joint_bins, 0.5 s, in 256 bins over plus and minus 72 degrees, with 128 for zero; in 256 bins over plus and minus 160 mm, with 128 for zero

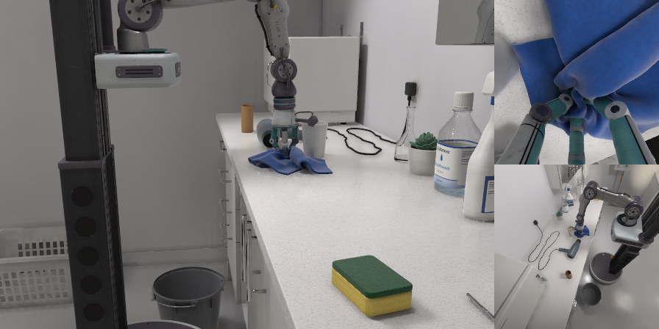R joints 1 71 99 8 162, 430 -8 881, 4 0 -100, -96 -29 -3, 2, tips 0 -6 126, 8 5 125, -8 4 117. Torso joints 806. Camera 179 -1282 1178, 11 96 -24, 99 -11 -1

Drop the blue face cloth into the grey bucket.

131 124 156 103 128 79 128 128 128 128 128 128 128 128 128 128
